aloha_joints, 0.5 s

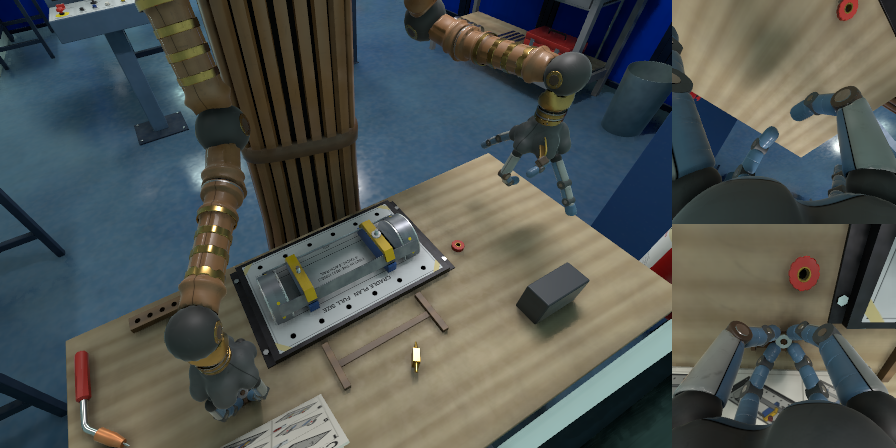R joints -46 14 61 77 -12 -83 -72, 593 -255 22, 0 0 -100, 50 86 0, 23, tips 0 -21 179, 19 0 180, 1 21 180, -21 0 180. L joints -31 -33 55 116 27 -96 85, 298 525 153, 0 0 -100, 20 -98 0, 31, tips 0 26 162, 146 0 157, 0 -25 163, -145 0 158. Torso joints 694. Base. Camera 885 -69 813, -65 11 -75, 23 97 -6
[-0.536, -0.572, 0.969, 2.031, 0.465, -1.670, 1.476, 0.16, 0.000, 0.026, 0.162, 0.146, 0.000, 0.157, 0.000, -0.025, 0.163, -0.145, 0.000, 0.158, -0.802, 0.241, 1.061, 1.336, -0.211, -1.457, -1.265, 0.12, 0.000, -0.021, 0.179, 0.019, 0.000, 0.180, 0.001, 0.021, 0.180, -0.021, 0.000, 0.180, 0.694, 0.000, 0.000, 0.000]

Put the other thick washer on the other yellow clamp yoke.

[-0.536, -0.572, 0.968, 2.031, 0.465, -1.670, 1.476, 0.16, 0.000, 0.026, 0.162, 0.146, 0.000, 0.158, 0.000, -0.026, 0.162, -0.146, 0.000, 0.158, -0.802, 0.240, 1.060, 1.339, -0.210, -1.461, -1.265, 0.03, 0.000, -0.011, 0.175, 0.010, 0.000, 0.174, 0.000, 0.009, 0.175, -0.009, 0.000, 0.174, 0.694, 0.000, 0.000, 0.000]
